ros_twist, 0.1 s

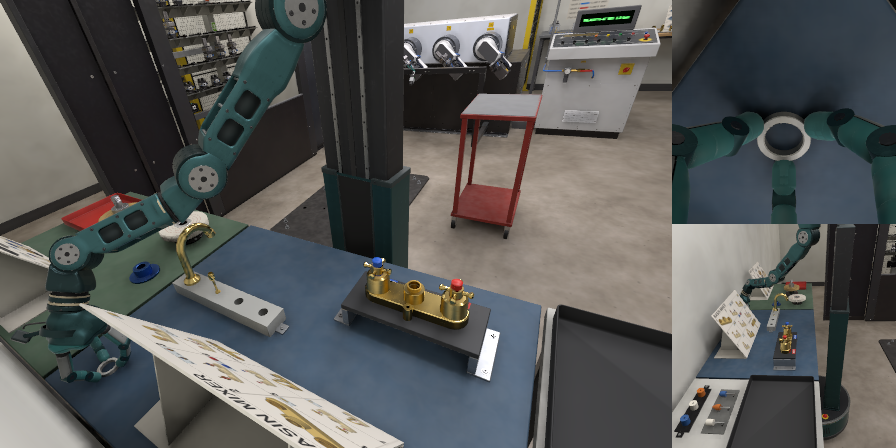R 593 -168 15, 0 0 -100, -93 -36 0, 35, tips 0 -26 152, 22 13 152, -22 13 152. Base. Camera 584 503 568, -62 -56 -54, -62 78 -10

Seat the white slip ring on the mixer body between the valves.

twist: {linear: {x: 0.001, y: -0.002, z: 0.014}, angular: {x: 0.00, y: 0.00, z: 0.00}}
gripper: {position: 0.020}
thumb: {thumb_x: 0.000, thumb_y: 0.000, thumb_z: 0.000}
index: {index_x: 0.000, index_y: 0.000, index_z: 0.000}
middle: {middle_x: 0.000, middle_y: 0.000, middle_z: 0.000}
cmd_vel: {linear: {x: 0.000, y: 0.000}, angular: {z: 0.00}}
